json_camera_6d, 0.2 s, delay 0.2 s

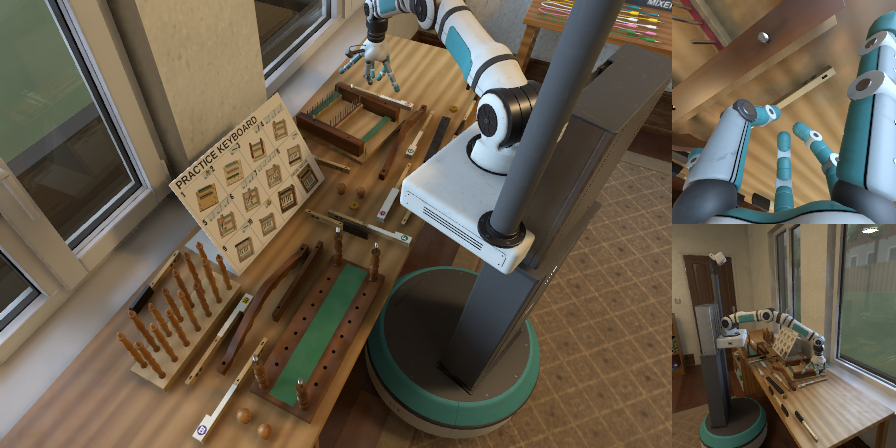R 134 -522 1639, 0 64 77, 51 -66 55, 24, tips 0 -20 147, 111 -36 131, 11 16 147, -12 16 146, -110 -36 131. Base. Camera 1017, 0 -63 -77
{"arm": {"position": [0.134, -0.522, 1.639], "rotation": [-0.862, -0.388, 0.327, 0.508, -0.665, 0.548], "gripper": 0.024, "thumb": [0.000, -0.020, 0.147], "index": [0.111, -0.036, 0.131], "middle": [0.011, 0.016, 0.147], "ring": [-0.012, 0.016, 0.146], "little": [-0.110, -0.036, 0.131]}, "base": [0.000, 0.000, 0.000]}

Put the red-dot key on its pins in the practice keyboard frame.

{"arm": {"position": [0.134, -0.495, 1.672], "rotation": [-0.865, -0.388, 0.319, 0.503, -0.671, 0.546], "gripper": 0.024, "thumb": [0.000, -0.021, 0.147], "index": [0.113, -0.037, 0.128], "middle": [0.012, 0.016, 0.147], "ring": [-0.012, 0.016, 0.147], "little": [-0.113, -0.037, 0.129]}, "base": [0.000, 0.000, 0.000]}
